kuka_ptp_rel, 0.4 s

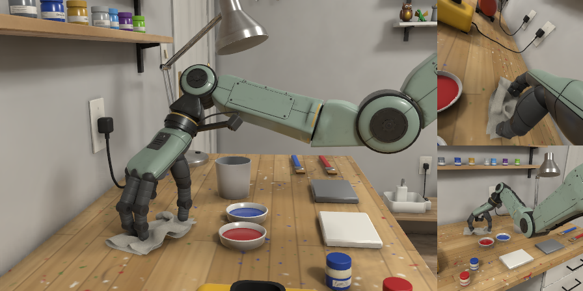R joints 10 41 65 33 -88 -61, 758 5 19, 1 0 -100, 57 82 1, 80, tips 19 6 149, 30 105 150, 8 105 150, -13 48 80. Torso joints 602. Camera 553 705 313, 14 -97 -21, -99 -14 -2

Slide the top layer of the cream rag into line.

PTP_REL {A1 0.59, A2 -0.68, A3 1.05, A4 0.72, A5 -0.22, A6 -0.46}
GRIP(106.3)
SET_thumb({thumb_x -0.2, thumb_y -15.5, thumb_z -0.9})
SET_index({index_x 0.1, index_y 12.4, index_z 0.0})
SET_middle({middle_x 0.0, middle_y 14.9, middle_z -0.7})
